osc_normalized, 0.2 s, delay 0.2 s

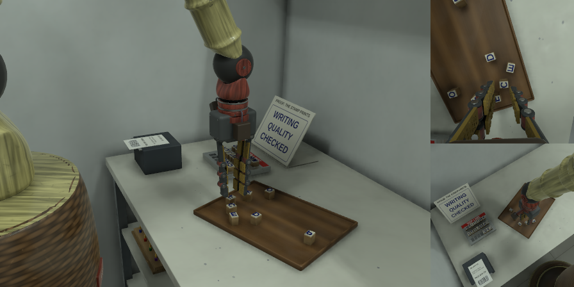R 477 196 75, 0 1 -100, -93 -37 -1, 28. Base. Camera 330 -682 531, 11 92 -37, 99 -13 0

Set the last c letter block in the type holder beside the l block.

[0.002, 0.000, -0.022, 0.000, 0.000, 0.000, 0.57, 0.000, 0.000, 0.000]
